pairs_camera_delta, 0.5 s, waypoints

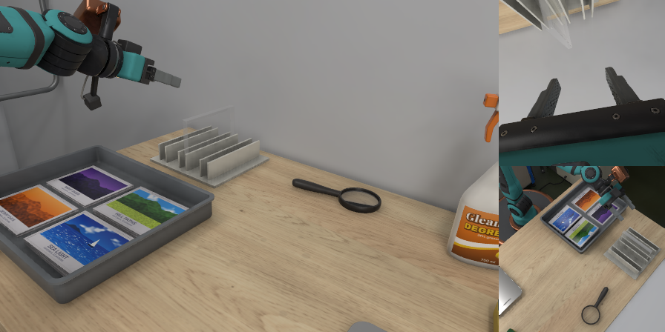R -184 -184 822, 57 8 82, -78 -28 57, 70. Camera 400, 2 -91 -42

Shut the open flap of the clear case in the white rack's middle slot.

position x=-1 y=-1 z=-2 rotation rx=+0.1 ry=-0.5 rz=-0.2
